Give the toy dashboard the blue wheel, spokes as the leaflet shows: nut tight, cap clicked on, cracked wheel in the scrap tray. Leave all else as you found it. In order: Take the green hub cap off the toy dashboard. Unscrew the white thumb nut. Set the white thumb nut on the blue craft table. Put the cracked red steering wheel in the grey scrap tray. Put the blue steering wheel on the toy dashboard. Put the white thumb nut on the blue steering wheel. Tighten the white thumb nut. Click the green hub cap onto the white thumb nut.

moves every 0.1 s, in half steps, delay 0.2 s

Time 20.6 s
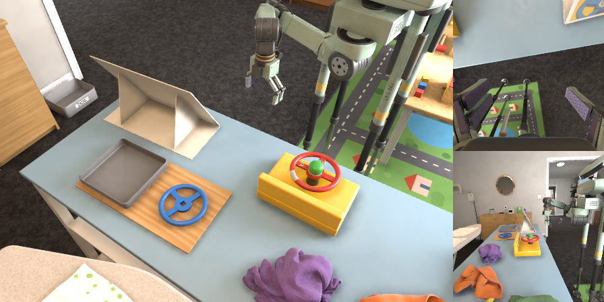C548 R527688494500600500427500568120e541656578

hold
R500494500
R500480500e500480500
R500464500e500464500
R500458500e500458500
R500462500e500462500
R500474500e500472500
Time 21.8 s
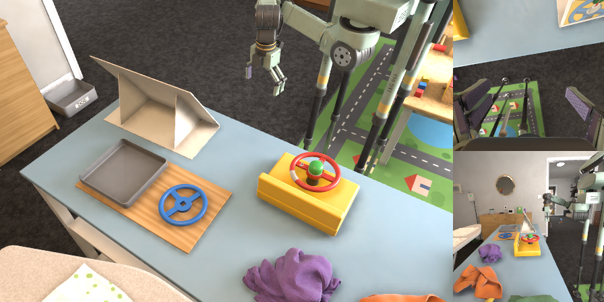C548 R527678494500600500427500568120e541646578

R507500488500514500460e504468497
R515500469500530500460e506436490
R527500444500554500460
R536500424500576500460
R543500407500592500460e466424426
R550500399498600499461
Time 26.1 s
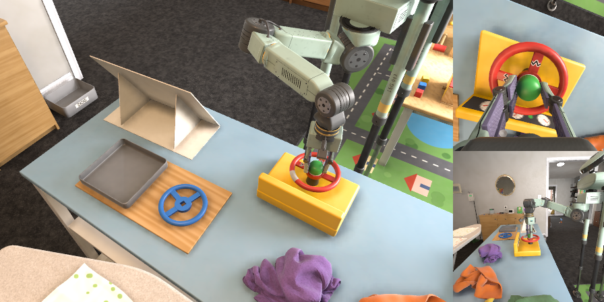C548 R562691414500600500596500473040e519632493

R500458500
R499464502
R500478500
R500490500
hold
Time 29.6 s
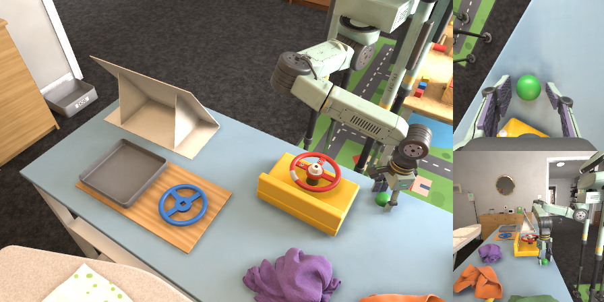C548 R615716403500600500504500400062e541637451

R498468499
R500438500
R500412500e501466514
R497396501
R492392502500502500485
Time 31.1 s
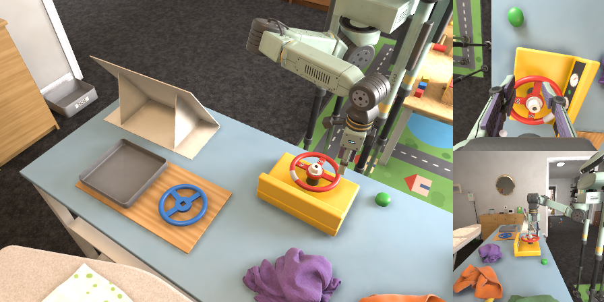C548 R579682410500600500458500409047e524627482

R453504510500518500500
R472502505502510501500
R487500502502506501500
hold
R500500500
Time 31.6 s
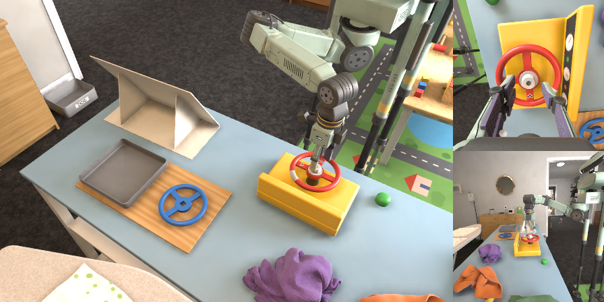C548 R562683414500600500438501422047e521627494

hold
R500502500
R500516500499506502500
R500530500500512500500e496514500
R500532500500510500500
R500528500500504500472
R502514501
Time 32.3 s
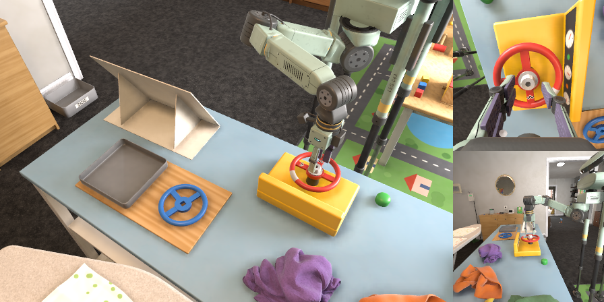C548 R562686414500600500435500424047e520628494

hold
hold
hold
hold
hold
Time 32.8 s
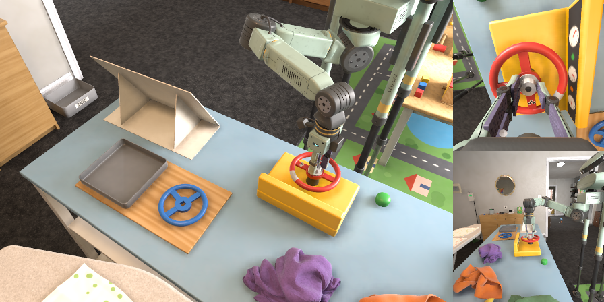C548 R562690414500600500433500426028e520629494

hold
R500500500500492500500
R500500500500452500500
R500500500500406500500
R500500500500384500500e490538494
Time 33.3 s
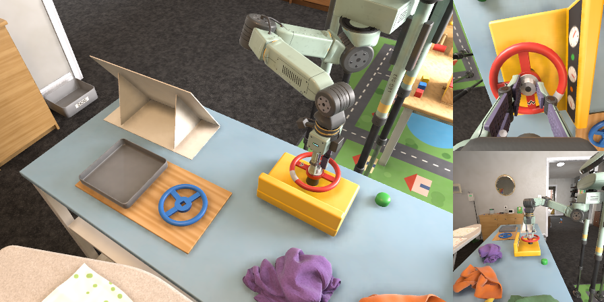C548 R562690414500600500434500425027e520629494

R499500502500380500500
R498500499500378500500
R498500499500382500500
R498500499500380500500
R498500499500382500500e495534493
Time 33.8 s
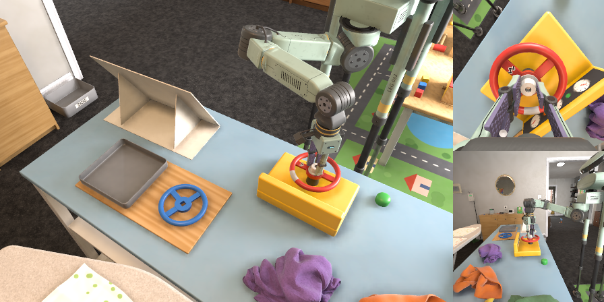C548 R562690414500600500517500401027e518638492

R498500499500380500500e497518496
R498500499500384500500e501494503
R498500499498384499500
R499500497498380499500
R499500497500382500500e500490500
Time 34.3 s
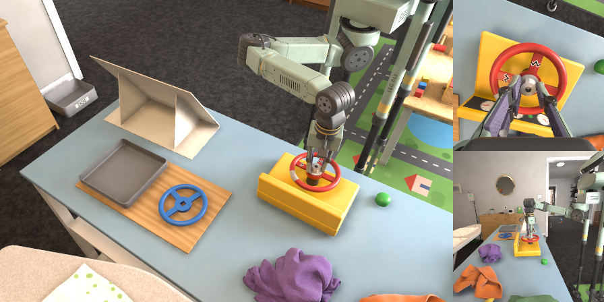C548 R562690414500600500599500483027e517643491

R499500497500382500500
R499502497500380500500
R499500497500382500500e501492503
R501500498500382500500e502486505
R501500498500382500500
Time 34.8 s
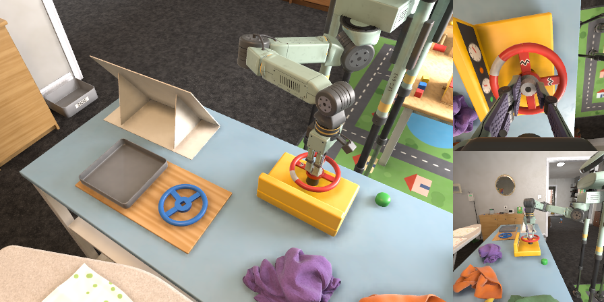C548 R562690414500600500558500582027e517644491

R501500498501382498500e498506499
R501500498501382498500e501490503
R501500498500384500500
R500500500500382500500e499506497
R500500500500380500500e501490503
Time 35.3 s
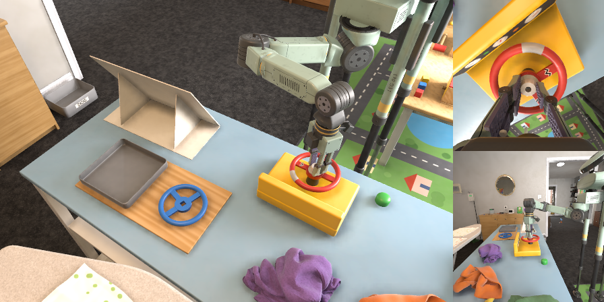C548 R562690414500600500452500588027e517643491

R502500501500382500500
R500500500500382500500
R502500501500388500500
R500500500500432500500
R500500500500476500500
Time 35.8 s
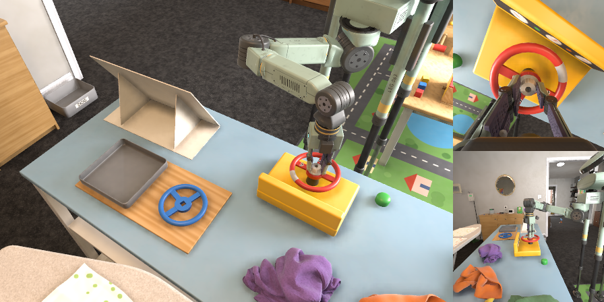C548 R562690414500600500400500507027e517644491

hold
hold
R499500502500500500515
R499500502500500500513
hold
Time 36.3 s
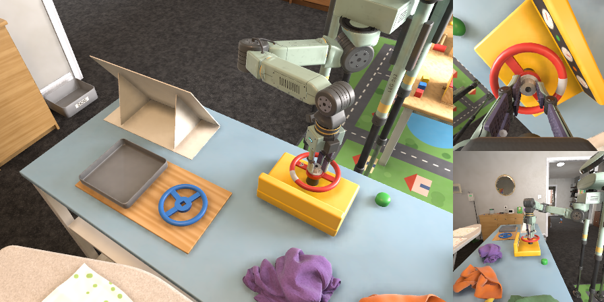C548 R562690414500600500406500465027e517646490

hold
R500500500500508500500
R500500500500550500500
R500500500500594500500
R501500498500614500500
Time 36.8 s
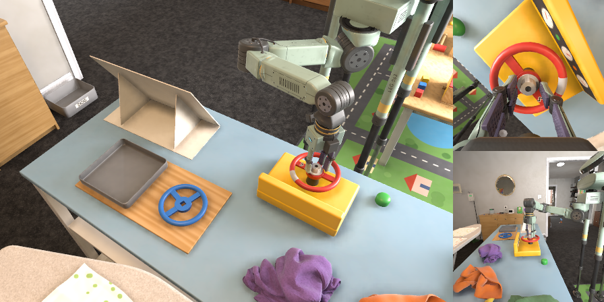C548 R562690414500600500406500466040e517646490

R500500500500616500500
R500500500500618500500
R500500500500620500500
R502500501500618500500
R500500500500618500500
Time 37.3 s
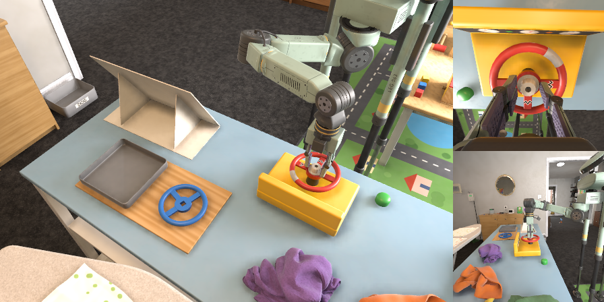C548 R562690414500600500422500563040e517639492

R500500500498622499500e509460509
R500500500498618499500
R500498500500618500500
R500500500500618500500e502494501
R500500500498618499500
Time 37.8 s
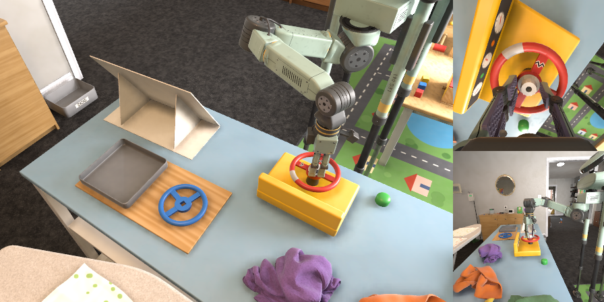C548 R562690414500600500523500597040e520629494

R500500500498620499500e497508501
R500498500500622500500e500502500
R501500498500620500500e499504497
R500500500500616500500e500502500
R500500500500620500500e502496501
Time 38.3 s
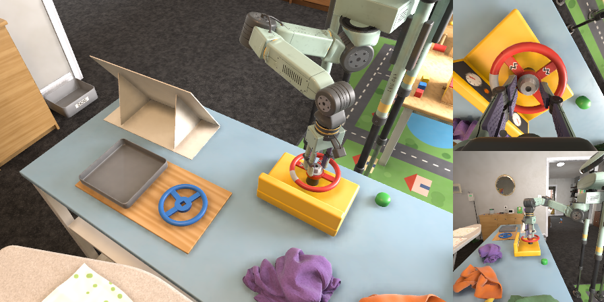C548 R562690414500600500598500521040e520628494

R500500500500620500500e498502499
R500500500500618500500
R500502500500618500500e498504499
R500500500500612500479e499506502
R500500500500570500500
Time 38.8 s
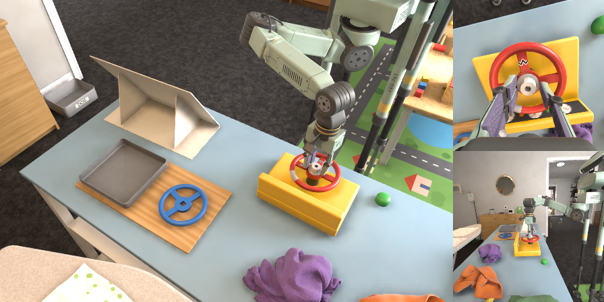C548 R562690414500600500562500422040e520627494

R499498502500524500500
R500498500
hold
hold
R500500500500492500500
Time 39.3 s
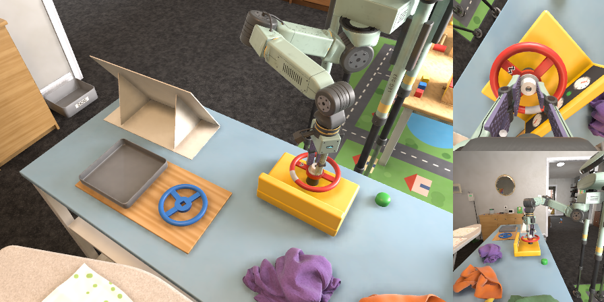C548 R562690414500600500513500401028e520627494

R500500500500450500500
R500500500500404500500
R500500500500386500500
R500500500500384500500
R500500500500378500500
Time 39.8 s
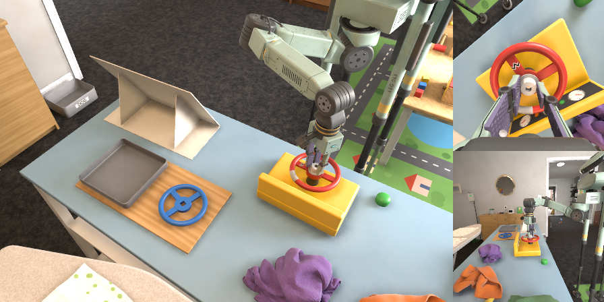C548 R562690414500600500549500413028e519630494

R500500500500382500500
R500500500500382500500e493538492
R500500500500382500500
R500500500500382500500
R500500500500380500500e499506497
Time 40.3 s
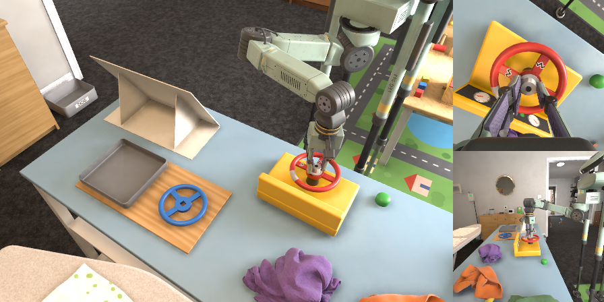C548 R562690414500600500600500505028e517640492

R500500500500382500500e502492501
R500500500500380500500
R500500500500380500500e499506497
R500500500500382500500e502490501
R500500500500382500500
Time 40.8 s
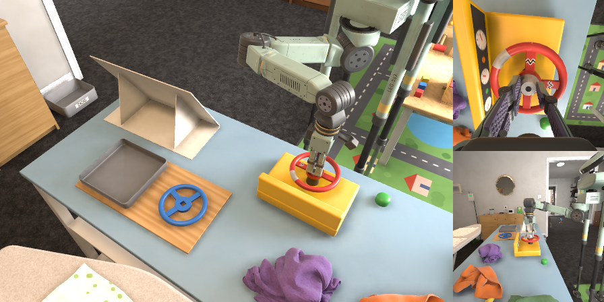C548 R562690414500600500539500592028e517643491

R500500500500380500500
R500500500500380500500e500494500
R500500500500380500500
R500500500500380500500
R500500500500380500500e503496499
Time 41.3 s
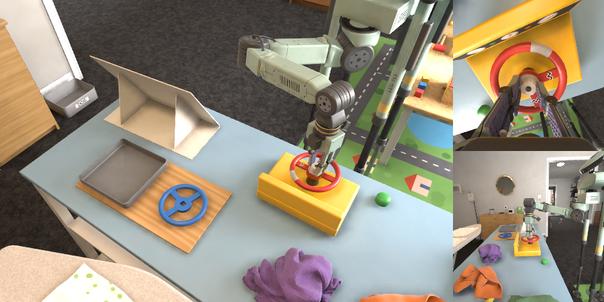C548 R562690414500600500443500582028e517643491

R500500500500380500500e503484504
R498500499500392500500
R499500497500432500500
hold
R501500498500496500500
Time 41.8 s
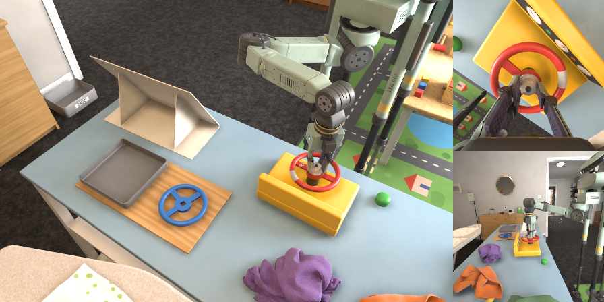C548 R562690414500600500403500477028e517643491

hold
R500500500500500500514
R500500500500500500512
hold
hold
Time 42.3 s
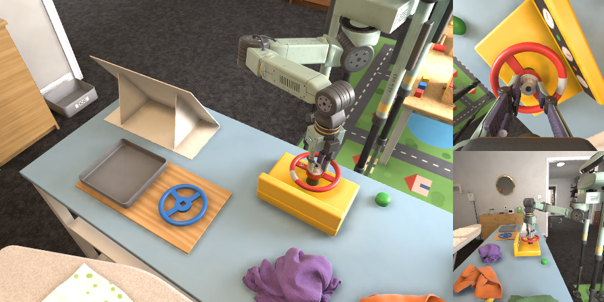C548 R562690414500600500406500465029e517644491

R500500500500510500500
R500500500500550500500
R500500500500594500500
R500500500500614500500
R498500499500620500500
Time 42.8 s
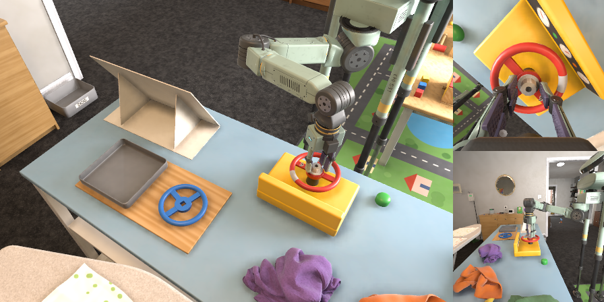C548 R562690414500600500402500481040e517643491

R498500499500618500500
R500500500500618500500
R500500500500618500500
R500500500500616500500
R500500500500620500500
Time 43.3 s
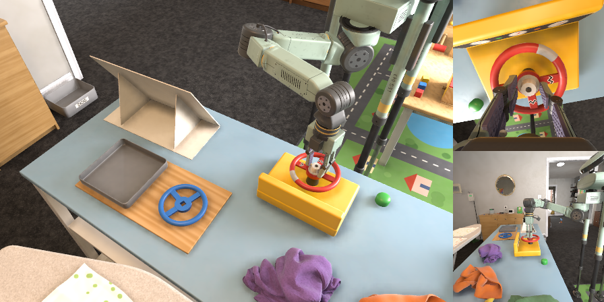C548 R562690413500600500439500579040e518635493

R500498500498622499500e504484505
R499498502500620500500
R500500500500618500500e500500500
R500500500500618500500e498508499
R500500500500616500500e499500502
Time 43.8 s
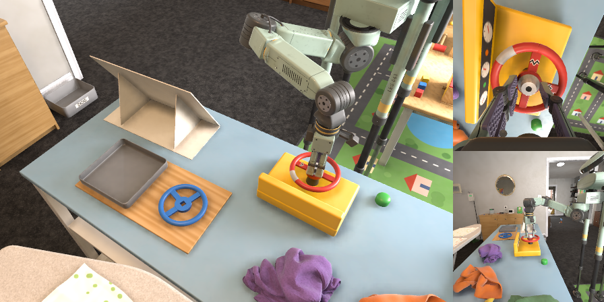C548 R562690414500600500534500594040e520628494

R500500500500618500500e498502499
R502500501500618500500
R500502500500618500500e498504499
R500500500500620500500e500502500
R501500498500618500500e498506499
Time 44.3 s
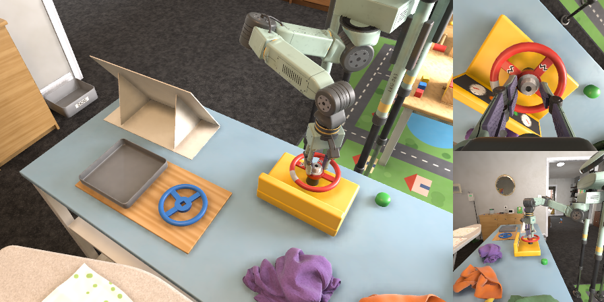C548 R562690414500600500600500500040e520628494

R500500500500622500500e500500500
R500500500500620500500e500500500
R500500500500610500479e500506500
R500500500500570500500
R500500500500524500500
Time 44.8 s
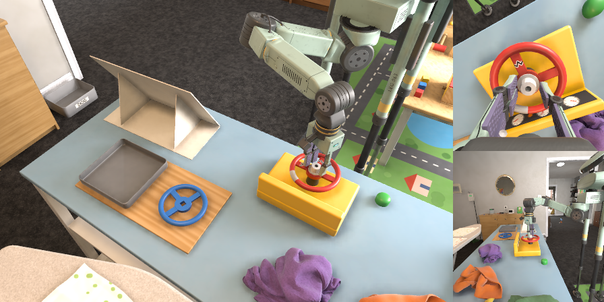C548 R562690414500600500544500410040e520628494

hold
R500500500500500500500
hold
R500500500500492500500
R500500500500450500500
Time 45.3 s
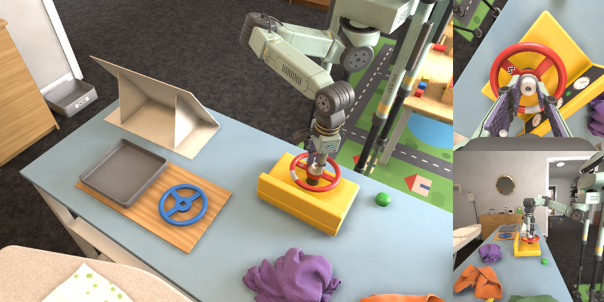C548 R562690414500600500514500401028e520629494

R500500500500406500500
R500500500500384500500e490540490
R500500500500380500500
R500500500500382500500
R500500500500382500500
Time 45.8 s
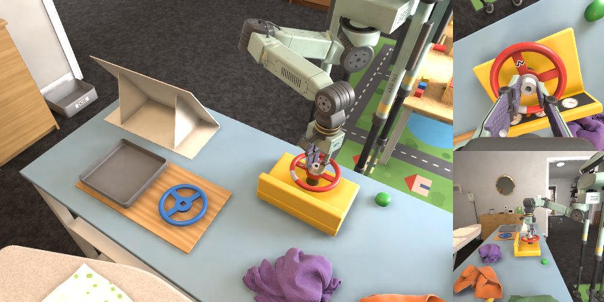C548 R562690414500600500566500425027e518634493

R500500500500380500500
R500500500500380500500
R498500499500382500500e498506499
R498500499500380500500e499498502
R498500499500382500500
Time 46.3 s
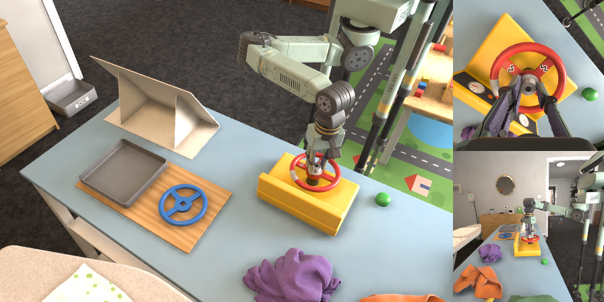C548 R562690414500600500596500527027e517642491

R498500499500382500500e498510499
R498500499498382499500e501492503
R498500499500382500500
R498500499500380500500e499508497
R498500499500380500500e501492503
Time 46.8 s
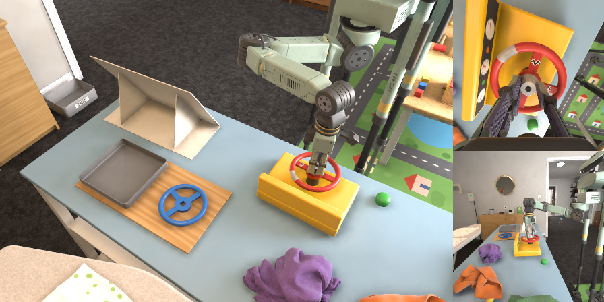C548 R562690414500600500518500598027e517642491

R498500499500382500500
R498500499500380500500e500508500
R500500500500380500500e503490504
R500500500500382500500
R500500500500382500500e497510498
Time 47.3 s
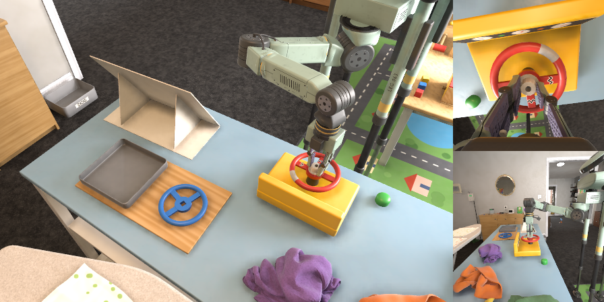C548 R562689414500600500419500558027e517643491

R500500500500390500500
R500500500500430500500
R500500500500474500500
hold
hold
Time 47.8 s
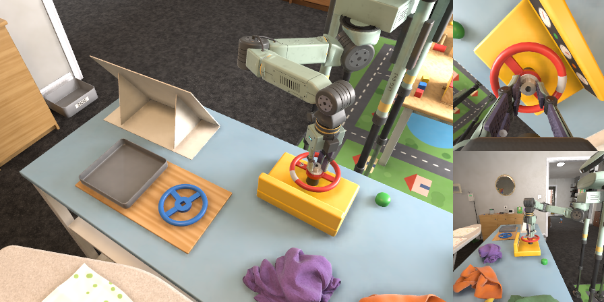C548 R562689414500600500406500467027e517645490

R500500500500500500515
R500500500500500500513
hold
hold
R500500500500508500500
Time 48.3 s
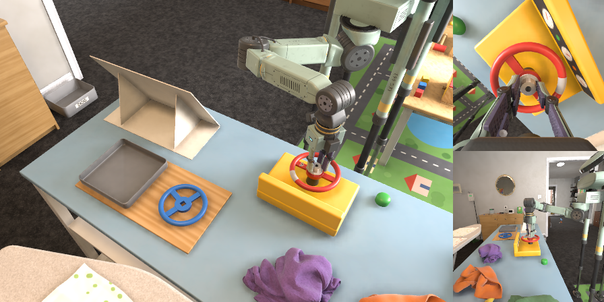C548 R562689414500600500406500465033e517645490

R500500500500550500500
R500500500500594500500
R500500500500614500500
R500500500500620500500
R500500500498622499500
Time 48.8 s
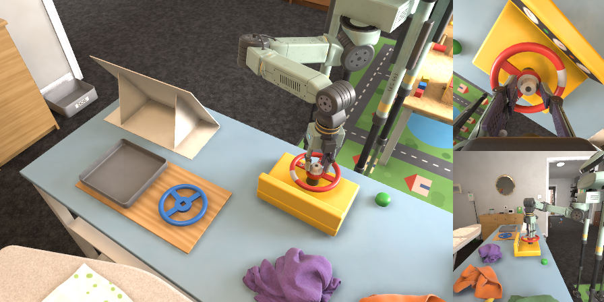C548 R562689414499600500400499500041e517643491

R500500500498622499500
R500500500501618498500
R500500500500618500500
R500498500500620500500
R500498500500620500500
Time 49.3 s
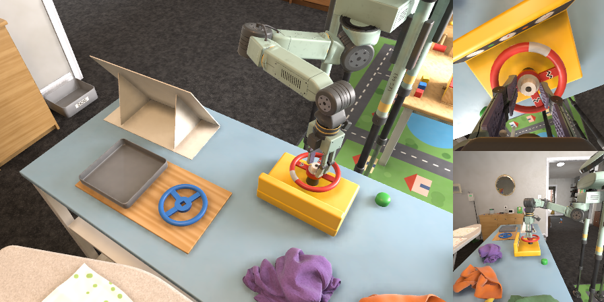C548 R562690414500600500447500585041e518635492

R500500500498620499500e506482506
R500500500500618500500e503494504
R500500500500620500500e502500501
R500500500500618500500e500502500
R500500500500620500500e501494503
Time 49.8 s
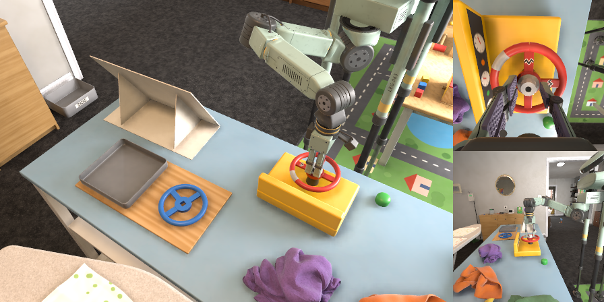C548 R562689414500600500563500578041e520628494

R500500500500618500500e498502499
R500500500500618500500
R500500500500618500500e498504499
R500500500500618500500e500504500
R500502500500618500500e500504500
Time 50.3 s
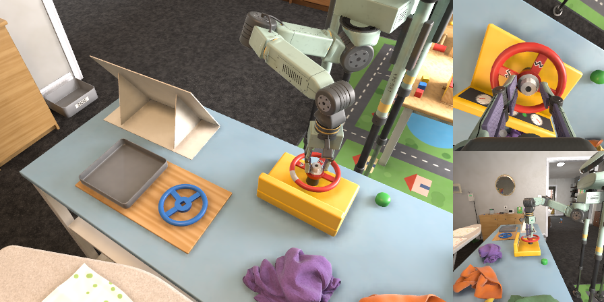C548 R562689414500600500599500488041e520627494

R500500500500620500500e500500500
R500498500500608500479e500500500
R500500500500568500500
Re498504499
R500500500500504500500
